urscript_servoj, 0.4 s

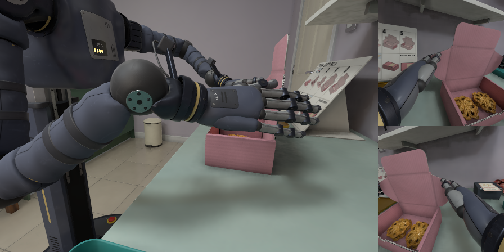R joints 4 13 2 122 46 -58 24, 528 -134 918, 30 73 -61, 94 -11 33, 29, tips 56 104 74, 26 143 98, 4 153 102, -18 145 98, -39 121 88. L joints 85 65 -115 115 134 16 -6, 544 147 916, 23 -76 -61, -94 -1 -34, 30, tips 56 -104 74, 25 -144 97, 5 -153 102, -18 -144 98, -39 -120 89. Torso joints 646. Base. Camera 496 -507 1011, -22 94 -27, 97 24 1
servoj([0.0668, 0.2288, 0.0329, 2.1331, 0.8029, -1.0055, 0.4108]) # right
rq_move(177) # right
set_thumb([0.056, 0.104, 0.074]) # right
set_index([0.026, 0.143, 0.098]) # right
set_middle([0.004, 0.153, 0.102]) # right
set_ring([-0.018, 0.145, 0.098]) # right
set_little([-0.039, 0.121, 0.088]) # right
servoj([1.4912, 1.1370, -2.0054, 2.0047, 2.3436, 0.2858, -0.1005]) # left
rq_move(176) # left
set_thumb([0.056, -0.104, 0.074]) # left
set_index([0.025, -0.144, 0.097]) # left
set_middle([0.005, -0.153, 0.102]) # left
set_ring([-0.018, -0.144, 0.098]) # left
set_little([-0.039, -0.120, 0.089]) # left
set_torso([0.646])
set_base([0.000, 0.000, 0.0000])

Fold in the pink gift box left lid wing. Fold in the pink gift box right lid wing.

servoj([0.0554, 0.2249, 0.0106, 2.1491, 0.7866, -1.0110, 0.4060]) # right
rq_move(181) # right
set_index([0.029, 0.140, 0.100]) # right
set_middle([0.004, 0.154, 0.102]) # right
set_little([-0.040, 0.123, 0.085]) # right
servoj([1.5325, 1.1163, -2.0682, 2.0254, 2.3435, 0.3112, -0.1081]) # left
rq_move(179) # left
set_thumb([0.056, -0.103, 0.074]) # left
set_index([0.030, -0.140, 0.100]) # left
set_ring([-0.017, -0.145, 0.098]) # left
set_little([-0.040, -0.123, 0.085]) # left
set_torso([0.649])
set_base([0.000, 0.000, -0.0001])
